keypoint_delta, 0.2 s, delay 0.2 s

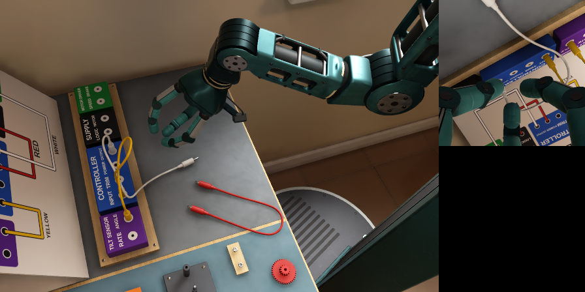R -66 652 424, -64 69 -35, -33 -66 -67, 20, tips 0 -19 153, 16 9 152, -16 9 152. Base. Camera 757, 5 85 52, 100 -6 0

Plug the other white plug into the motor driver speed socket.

R474484491568534504606564492t500501500i500500500m501500500 B500500500
